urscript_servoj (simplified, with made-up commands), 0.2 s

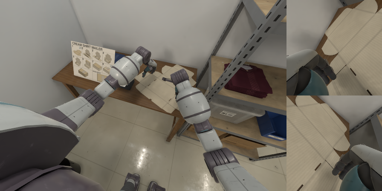R joints 36 10 -37 92 -5 -99 44, 672 -73 70, -20 -18 -96, 94 -30 -14, 76, tips 21 8 154, 30 104 155, 6 105 154. L joints 45 24 -31 77 30 -71 -11, 805 226 88, -1 26 -97, -87 48 14, 76, tips 21 -7 154, 30 -104 155, 6 -104 155. Torso joints 565. Base. Camera 102 24 756, 56 20 -80, 33 -94 0
right: servoj([0.6291, 0.1793, -0.6428, 1.6109, -0.0943, -1.7365, 0.7638])
right: rq_move(92)
right: set_thumb([0.021, 0.008, 0.154])
right: set_index([0.030, 0.104, 0.155])
right: set_middle([0.006, 0.105, 0.154])
left: servoj([0.7940, 0.4190, -0.5452, 1.3526, 0.5201, -1.2352, -0.1948])
left: rq_move(91)
left: set_thumb([0.021, -0.007, 0.154])
left: set_index([0.030, -0.104, 0.155])
left: set_middle([0.006, -0.104, 0.155])
set_torso([0.565])
set_base([0.000, 0.000, 0.0000])

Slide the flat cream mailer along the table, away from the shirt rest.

right: servoj([0.6340, 0.1783, -0.6585, 1.5801, -0.1026, -1.7270, 0.7901])
right: rq_move(121)
right: set_thumb([0.022, 0.021, 0.154])
right: set_index([0.030, 0.096, 0.155])
right: set_middle([0.006, 0.101, 0.154])
left: servoj([0.7856, 0.4036, -0.5638, 1.3024, 0.5100, -1.1656, -0.2355])
left: rq_move(121)
left: set_thumb([0.022, -0.020, 0.153])
left: set_index([0.030, -0.096, 0.154])
left: set_middle([0.006, -0.100, 0.154])
set_base([0.000, 0.000, 0.0002])
